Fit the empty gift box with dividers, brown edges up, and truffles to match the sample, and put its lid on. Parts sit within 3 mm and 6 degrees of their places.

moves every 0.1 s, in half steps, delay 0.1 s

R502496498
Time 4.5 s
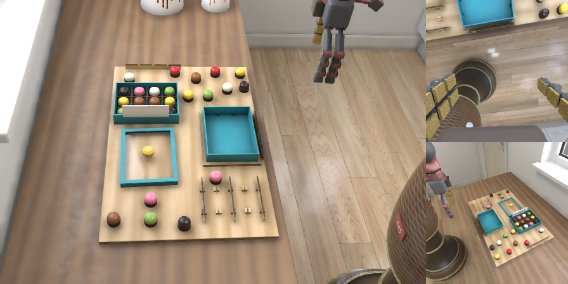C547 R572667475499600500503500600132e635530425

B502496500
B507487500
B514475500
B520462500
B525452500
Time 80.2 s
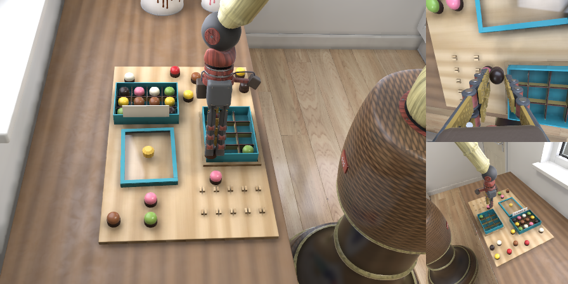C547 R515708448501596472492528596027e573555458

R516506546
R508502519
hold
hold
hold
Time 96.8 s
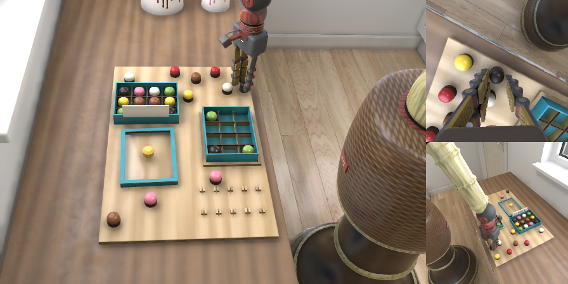C547 R535720517500600500557500418026e576558491

hold
R502484498
R502470496
R501454492500494498500
R501450486500488496500
R498458476501478494500
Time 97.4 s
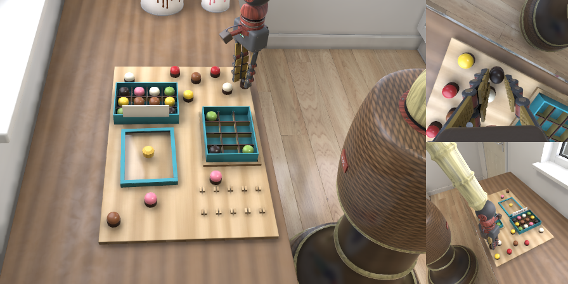C547 R535714516500600500559500419026e580553488

R497474464499470492500
R494486457499464490500
R494492457499462490500
R496494455497460490500
R498494456497460490500
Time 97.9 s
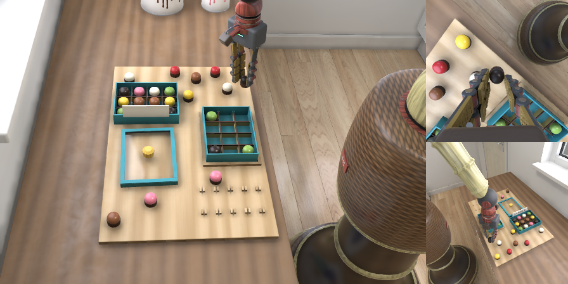C547 R534710507508600501579494439026e577551481

R496494455495460489500
R496494455495462489500
R496494455495462489500
R496494455493462489500
R498494456493462489500
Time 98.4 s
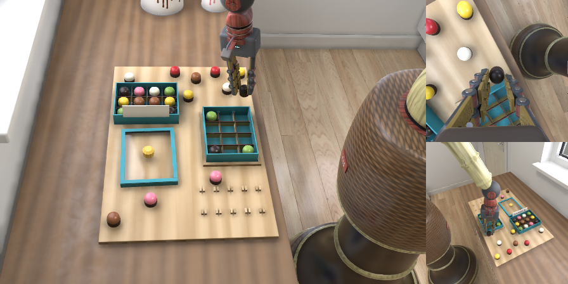C547 R533709495518598502595483474026e573552474

R496494455491462489500
R496496457491462489500
R496498461491466491500
R499500470495474493500
R500502480496484496500
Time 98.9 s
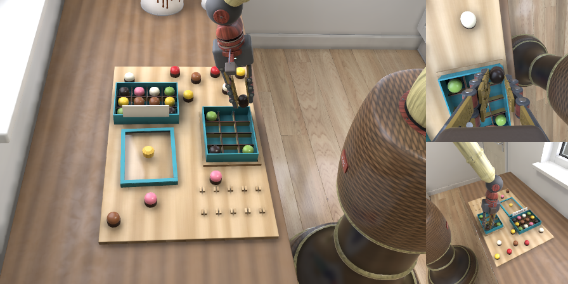C547 R532709485526597502597474503026e569554468

hold
R502498498498498500500
hold
hold
hold
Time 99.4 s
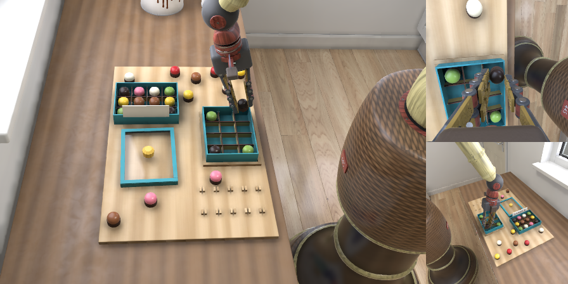C547 R532709483527596503596473508026e568554467

hold
hold
R502498500
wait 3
R502506500
R502518498
R502528496
R500532496
